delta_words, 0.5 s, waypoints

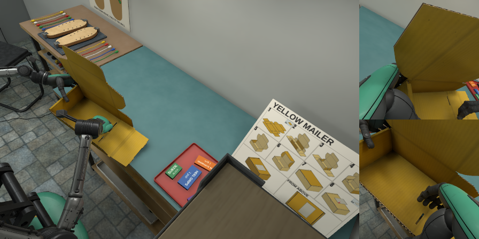R -266 777 545, -31 95 3, 29 6 96, 73, tips 15 3 125, 21 90 126, 4 90 125, -13 90 122, -27 90 108. L -369 740 730, 70 33 -63, -64 -9 -76, 89, tips 9 5 124, 21 -98 126, 4 -98 125, -12 -99 122, -27 -97 106. Base. Camera 826, 7 76 64, 100 -10 0

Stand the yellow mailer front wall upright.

R right 19 up 2 near 15 tipnear 1 cw 1 open 1t500500500i500501500m500500500r500501500l500503499 L left 7 up 12 near 13 tipaway 13 cw 9 tipleft 14 close 1t505499500i500500499m500501500r500500500l499498499 B500500500
